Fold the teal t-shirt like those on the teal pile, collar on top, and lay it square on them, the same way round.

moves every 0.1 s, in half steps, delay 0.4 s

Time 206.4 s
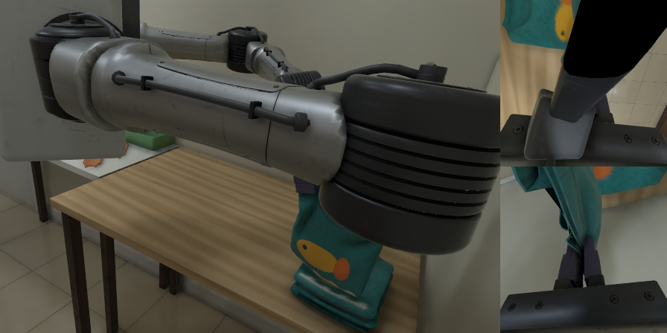C524 R568571373520597486553501585007e530518303 L539572391526595484447500415008e502518476

R506510487 L503510488497498496500
R505512489497500496500 L503512490497498496500
R503514493497500496500 L503512495497500496500
R502516496497500496500 L502514496497500496500
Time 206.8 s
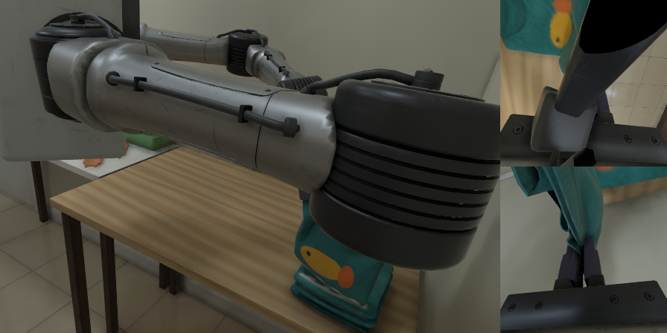C524 R569573369522596485553501584007e528519301 L541574387528594483447500415008e502519473

R502518501497500496500 L501516503497500496500
R503520504495500497500 L500520504496500498500
R505524504494498499500 L501522507494500499500
R505524507494498499500 L503524508492500498500
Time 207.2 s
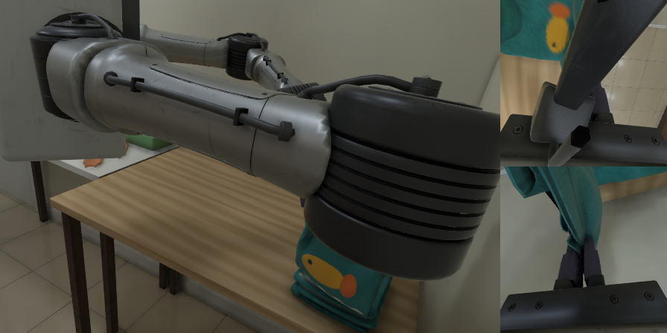C524 R570575366524596484554501584007e527520300 L541576385530593481447500415008e502521471

R506524510491500500500 L506522512491500500500
R509524513491500500500 L508522515490500502500e498514519
R515524520490500502500 L513522524490498502500
R518524527489500504500 L516522530489498504500
